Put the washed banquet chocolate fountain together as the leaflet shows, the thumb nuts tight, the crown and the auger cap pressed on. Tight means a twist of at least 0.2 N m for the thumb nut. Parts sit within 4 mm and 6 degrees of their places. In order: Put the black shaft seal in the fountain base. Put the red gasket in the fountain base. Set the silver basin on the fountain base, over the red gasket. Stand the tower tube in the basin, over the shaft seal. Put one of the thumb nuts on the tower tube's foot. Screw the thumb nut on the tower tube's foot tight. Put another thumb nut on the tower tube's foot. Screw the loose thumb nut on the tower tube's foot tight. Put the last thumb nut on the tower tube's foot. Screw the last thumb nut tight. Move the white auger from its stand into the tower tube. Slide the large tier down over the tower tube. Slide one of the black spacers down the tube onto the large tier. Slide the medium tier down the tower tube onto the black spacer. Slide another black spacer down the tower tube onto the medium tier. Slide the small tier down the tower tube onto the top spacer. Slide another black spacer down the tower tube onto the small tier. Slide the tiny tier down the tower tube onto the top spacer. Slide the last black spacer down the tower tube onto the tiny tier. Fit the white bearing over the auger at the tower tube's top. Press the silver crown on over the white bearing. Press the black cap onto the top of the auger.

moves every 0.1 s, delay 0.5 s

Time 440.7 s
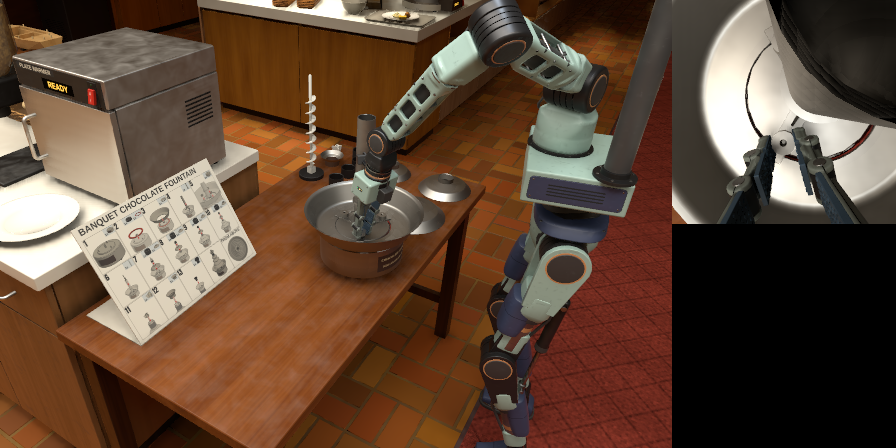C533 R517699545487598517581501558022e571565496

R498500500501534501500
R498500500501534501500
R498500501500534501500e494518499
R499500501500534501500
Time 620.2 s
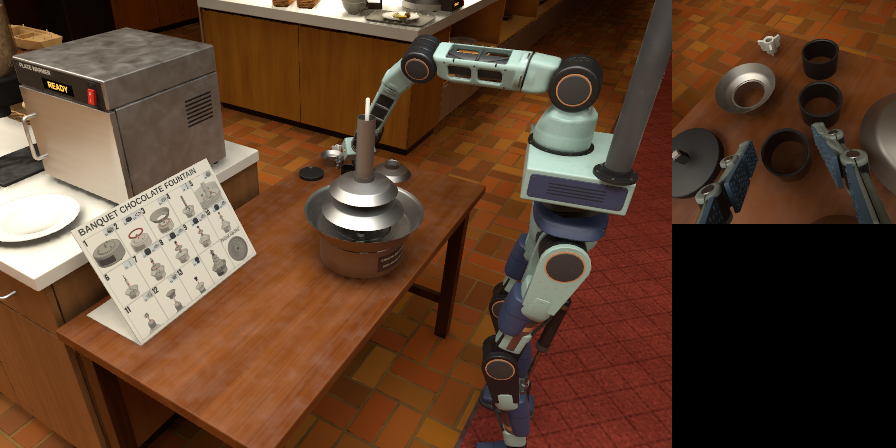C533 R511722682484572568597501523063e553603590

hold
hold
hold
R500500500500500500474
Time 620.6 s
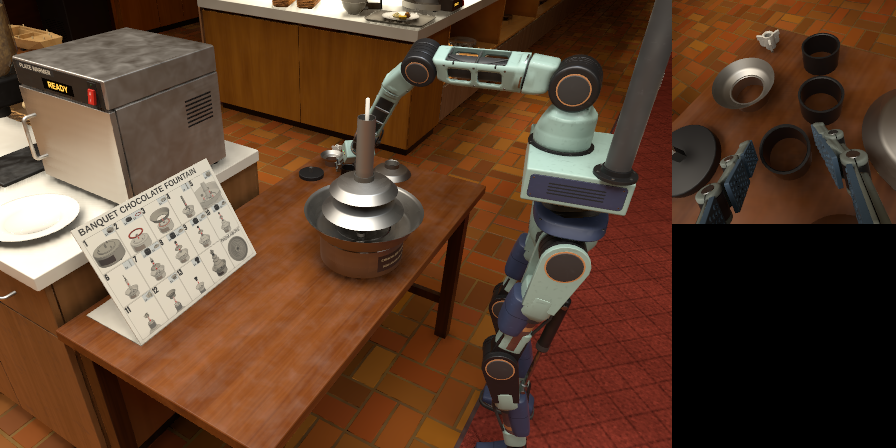C533 R511725682484572568597501523063e553606591

hold
hold
hold
hold
hold
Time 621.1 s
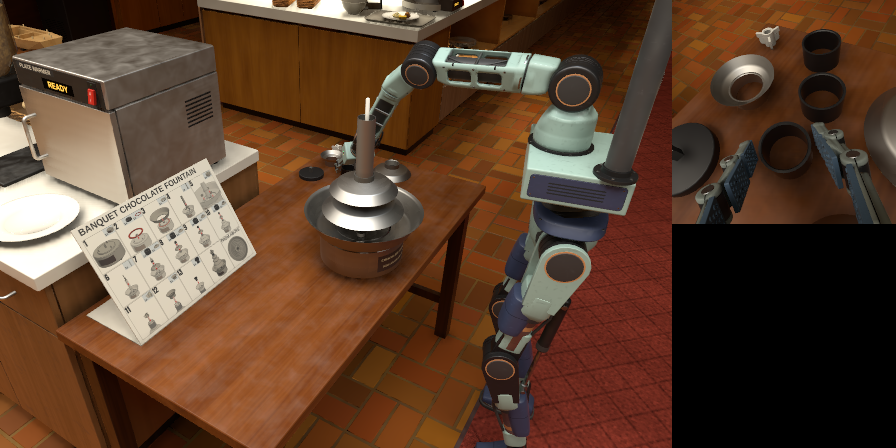C533 R511725682484572568597501523063e553606591

hold
hold
R500498500
R500497500
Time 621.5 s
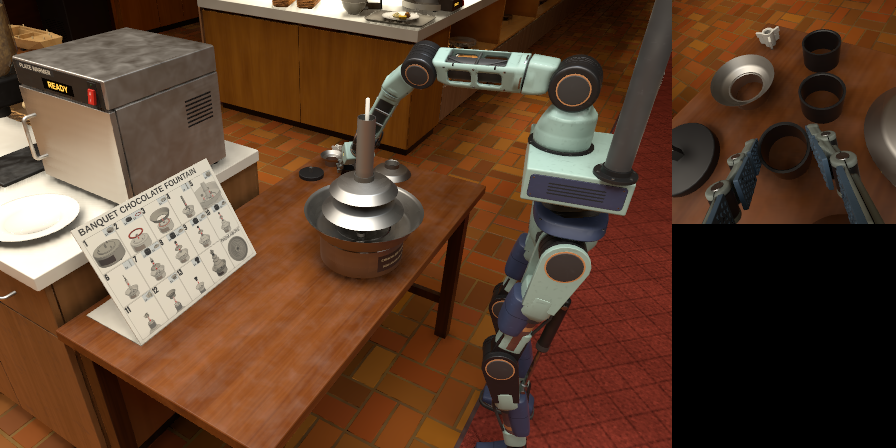C533 R511725682484572568597501523051e553606591

R500494500
R500492500
R500489500
R501487499
R501484499
R500482499500499500500
R500478496500497500500
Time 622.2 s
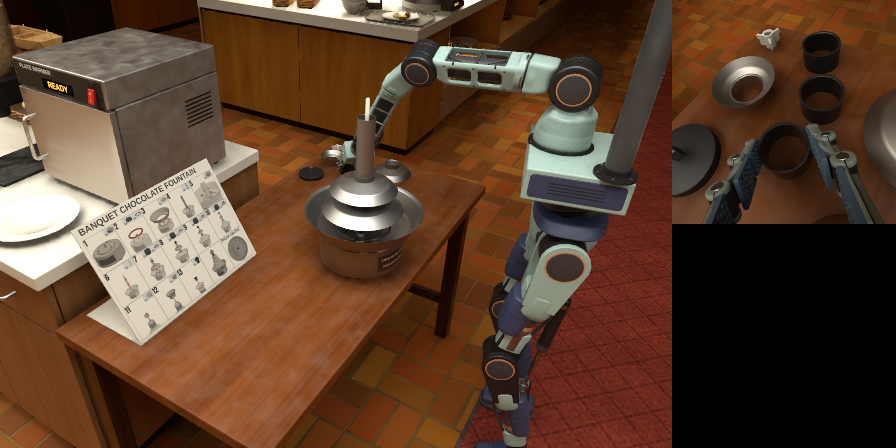C533 R511724682484572568597501523051e553604590

R501475493500494500500
R501471490500491500500
R501469487500488500500
R500466483500485500500
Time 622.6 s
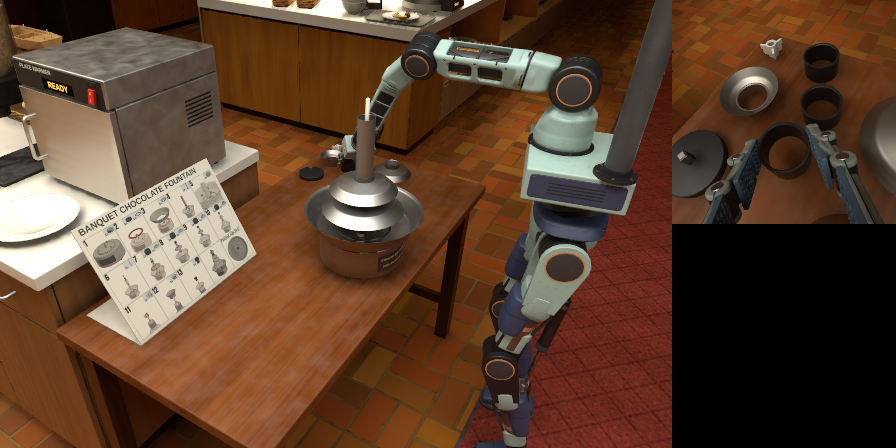C533 R511717682483572568597501523051e553597589

R499464479500483500500
R500464479499482500500
R500464479499481500500
R500464479500481500500
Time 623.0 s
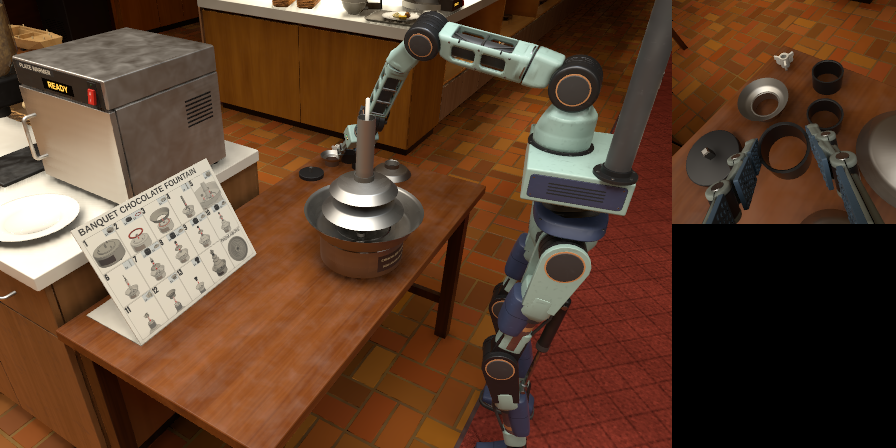C533 R511706679476571566594501533051e558581594

R500464479500482500500
R500465478500483500500
R501465478500483500500
R501465476499483500500
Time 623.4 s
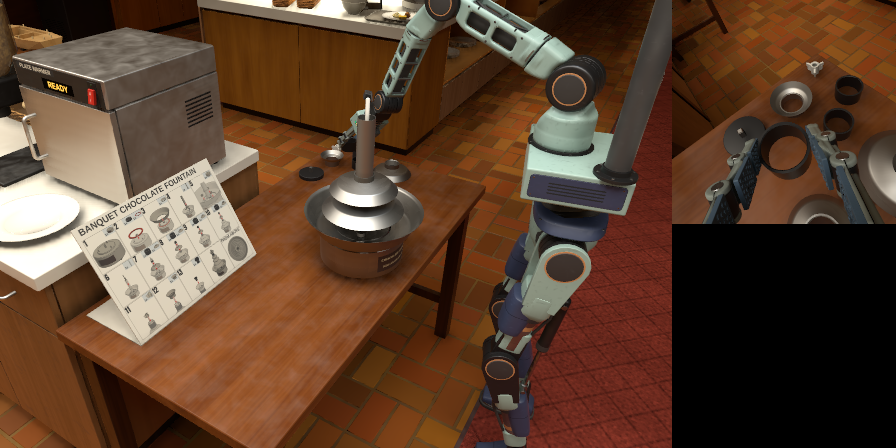C533 R512690669460571558583501556051e573562601

R501465475499484500500
R501465475500484500500
R501466475500484500500
R502466474499485500500
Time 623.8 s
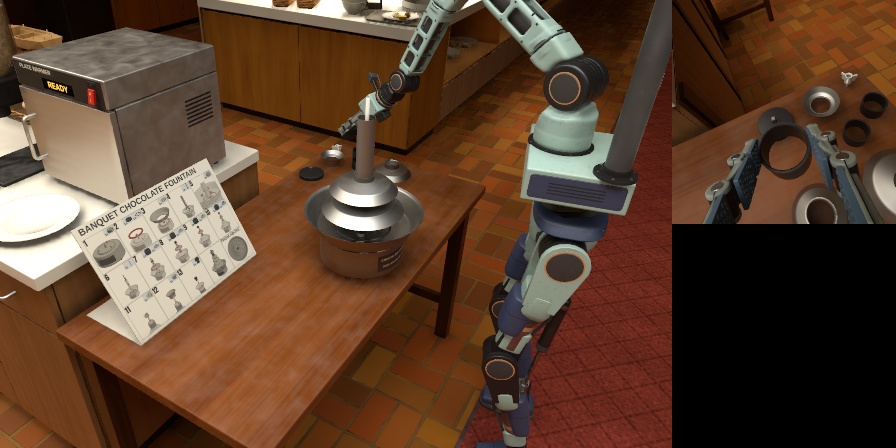C533 R512675659446571546565500576051e588548604

R502467474499485500500
R501466474499484500500
R501466474499484501500
R501466474499484501500
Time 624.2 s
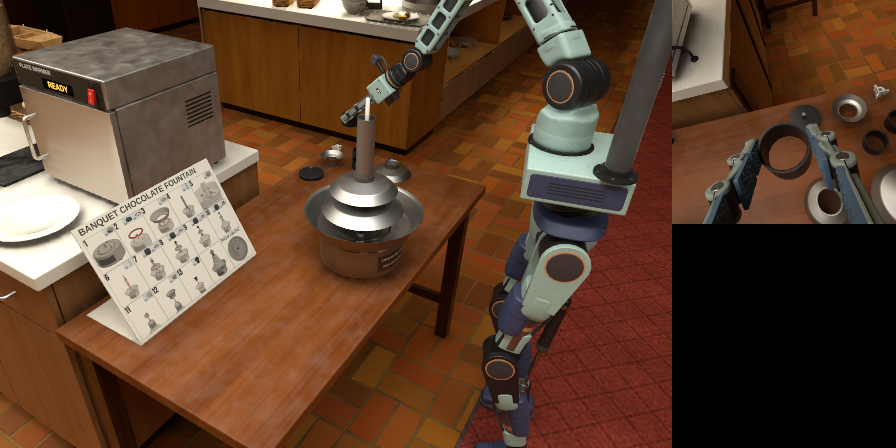C533 R512659648437571532545500589051e605537604

R502467472499484501500
R503469471499485501500
R503471470499485501500
R503473468499484501500
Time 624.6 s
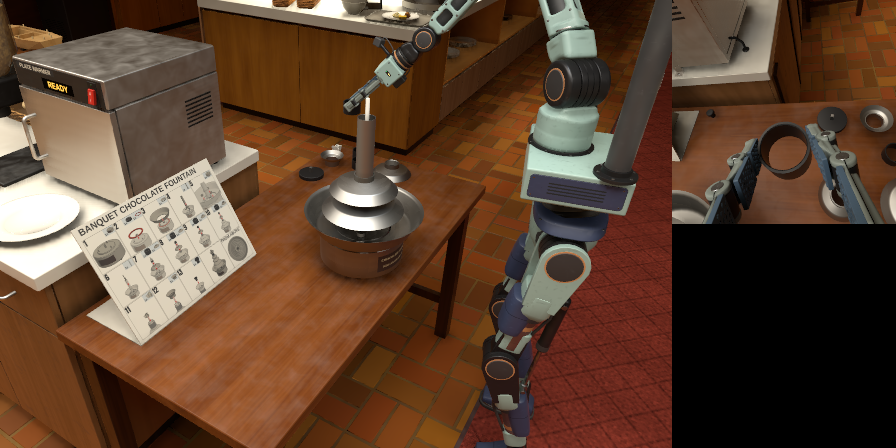C533 R513644636432572517524500597051e624534606

R504474466499484500500
R504474465499484500500
R504475465499484501500e513512508
R504475465499484501500
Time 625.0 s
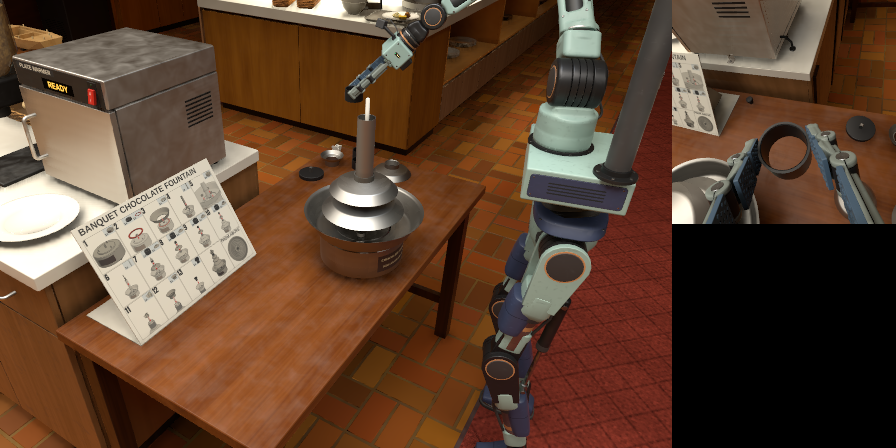C533 R515630623430572501502500600051e640538611

R504475464499485500500
R504476465499485500500
R503477465499486500500
R503481465498488500500
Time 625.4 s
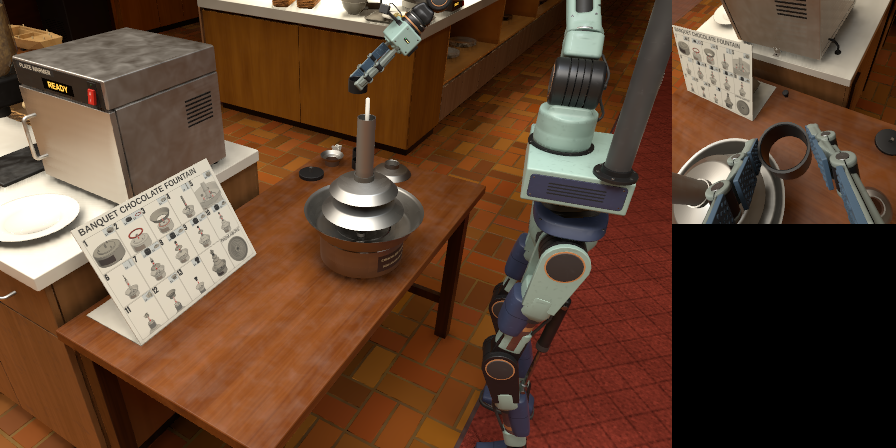C533 R517619609432572485479500598051e648542614

R503485465499491500500
R502490466499493500500
R501494467
R501498468499498501500
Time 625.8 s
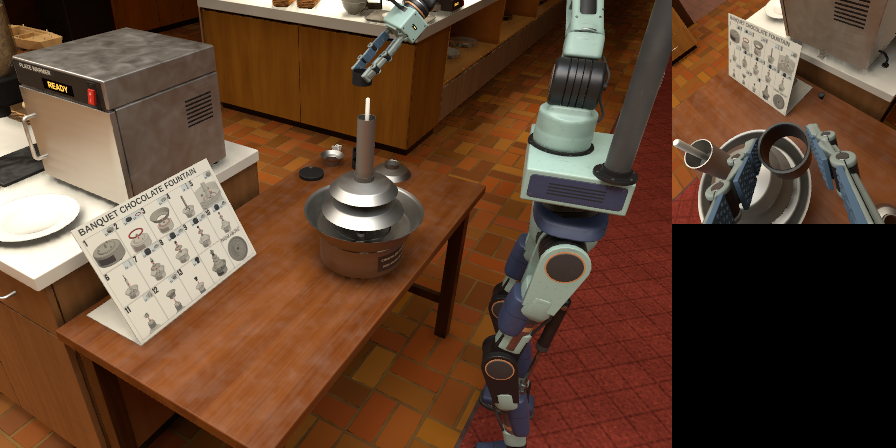C533 R519609593437572471458500591051e649545616

R501501469
R501504474
R501507478
R500509484
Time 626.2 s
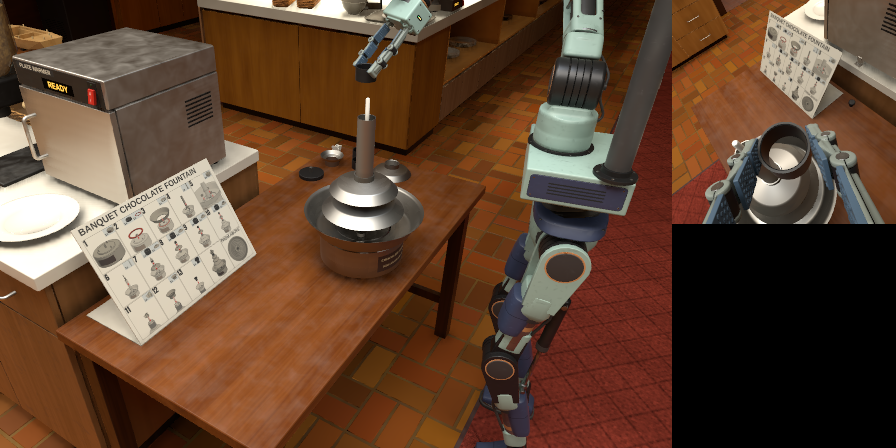C533 R520603579441572463447501585051e647543615

R500511488
R500513493
R500516497
R500517500
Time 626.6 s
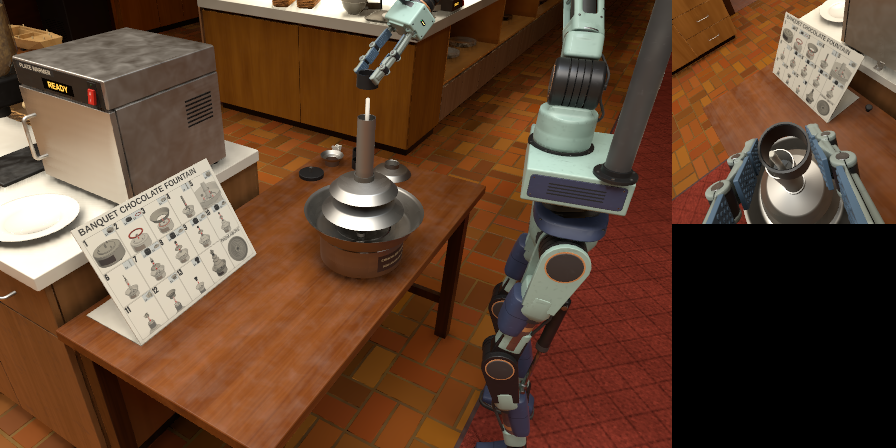C533 R520604566441571462447501584051e645539611

R500517500
R500515500
R500513500
R501510500
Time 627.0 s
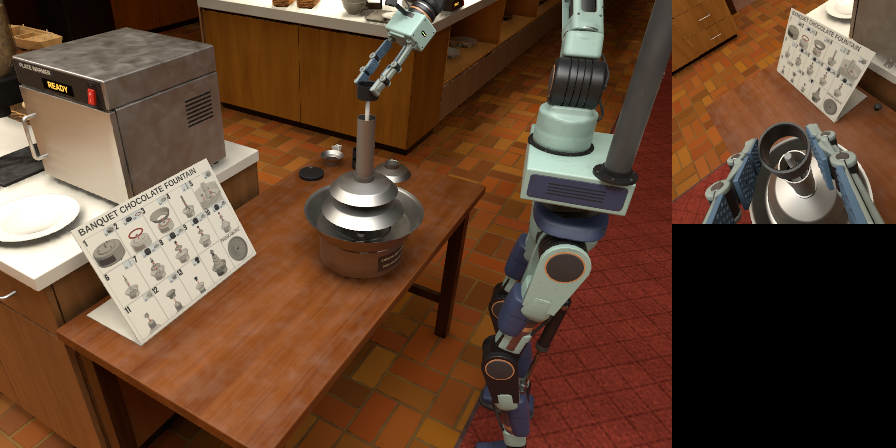C533 R520610561441571462446501584051e643538611

R501506500
R500503500
R500501500
hold
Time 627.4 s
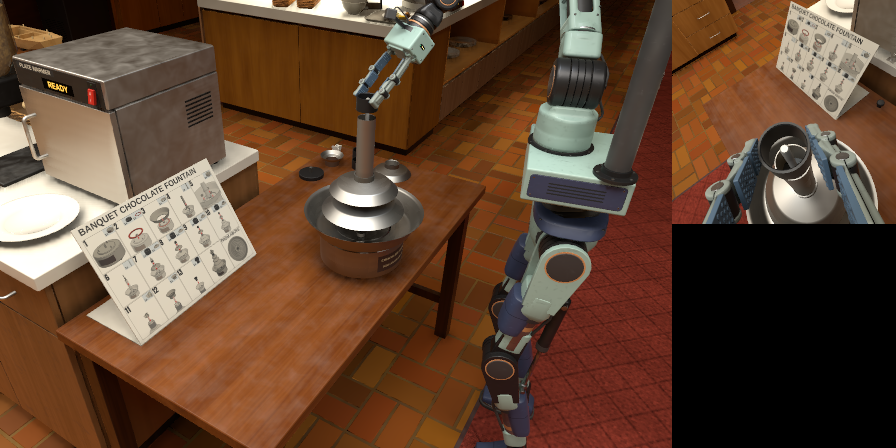C533 R520617561441571461446501584051e640539612

hold
hold
hold
R500501501
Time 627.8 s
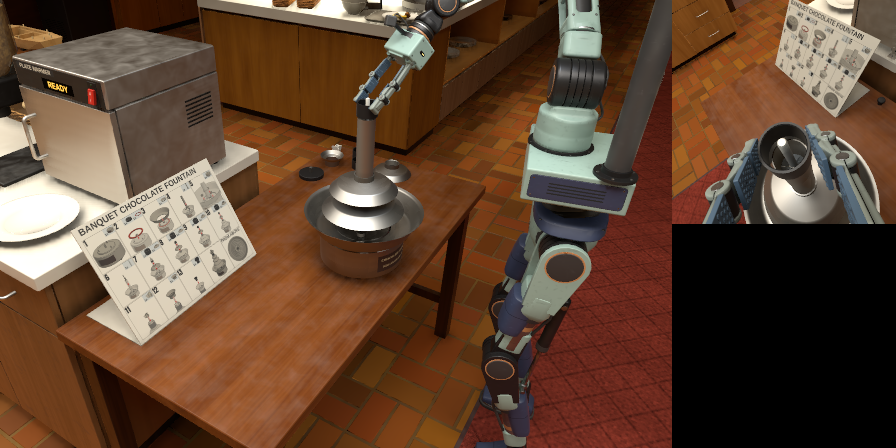C533 R520619561441571461446501584051e640539612

R500503501
R500504501
R500504500
R500504500
R500504500
R500505500
